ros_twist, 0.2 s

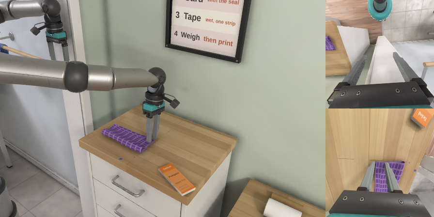R 412 -520 1041, -14 -4 -99, -99 -1 14, 28. L 399 -39 1220, 0 0 -100, 0 100 0, 80. Camera -252 -1021 1617, 72 50 -48, 58 -82 3

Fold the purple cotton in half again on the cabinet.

right_twist: {linear: {x: 0.000, y: 0.000, z: -0.010}, angular: {x: 0.00, y: 0.00, z: 0.00}}
right_gripper: {position: 0.028}
left_twist: {linear: {x: 0.000, y: 0.000, z: 0.000}, angular: {x: 0.00, y: 0.00, z: 0.00}}
left_gripper: {position: 0.080}
